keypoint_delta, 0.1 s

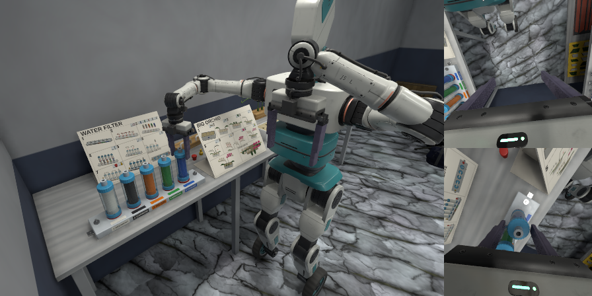R -207 542 938, 0 100 0, 89 0 -46, 71. L 186 330 575, 0 100 0, 66 0 -75, 128. Base. Camera 1516, -1 48 88, 100 2 0

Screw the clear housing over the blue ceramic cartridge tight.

R500500500504500498496500501 L500500500 B500500500
